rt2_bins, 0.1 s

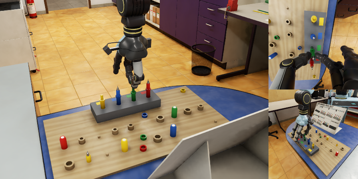R 686 -345 129, 7 -4 -100, 78 -62 8, 7, tips 0 -17 175, 30 97 176, 0 14 178, -30 96 176. Camera 254 378 566, 44 -75 -49, -87 -49 -3

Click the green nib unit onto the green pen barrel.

0 128 128 127 128 128 128 255 128 128 128 128 128 128 128 128 128 128 128 128
